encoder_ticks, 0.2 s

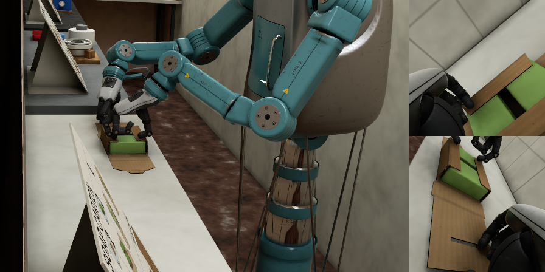R joints 30 35 -31 83 72 -60 -49, 499 -207 -1, 5 9 -100, 49 87 10, 22, tips 16 21 107, 17 72 107, 6 44 74. L joints 29 7 -45 99 -1 -83 48, 482 28 36, 0 -8 -100, -100 -1 0, 34, tips 18 -13 109, 15 -80 110, 6 -43 75. Torso joints 370. Camera 748 1558 549, -28 -91 -30, -96 27 8
2395,2441,1701,2987,2867,1365,1494,22,16,21,107,17,72,107,6,44,74,2383,2124,1539,3172,2032,1104,2596,34,18,-13,109,15,-80,110,6,-43,75,370

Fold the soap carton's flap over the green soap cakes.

2405,2449,1703,3023,2862,1347,1532,22,17,22,106,17,72,108,6,44,75,2382,2125,1538,3168,2031,1109,2597,35,18,-12,110,15,-82,110,6,-43,75,370
